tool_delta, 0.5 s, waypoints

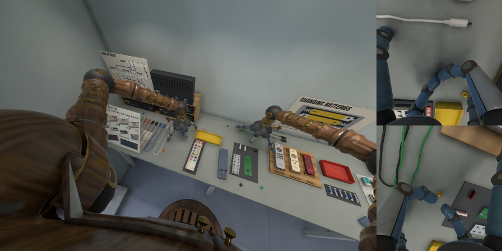R 481 797 496, -1 100 0, -72 0 -69, 17, tips 0 -19 163, 144 0 159, 0 18 163, -146 0 158. L -45 822 563, 0 100 0, -48 0 88, 0, tips 0 10 164, 124 0 172, 0 -10 164, -124 0 172. Base. Head 20 52. Camera 836, 0 79 62, 100 0 0

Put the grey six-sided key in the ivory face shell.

R500500500500500500499t500500500i502500499m500500500r500500500 L500499482500500500499t500495497i497500502m500507496r503500503 B500500500 E499500
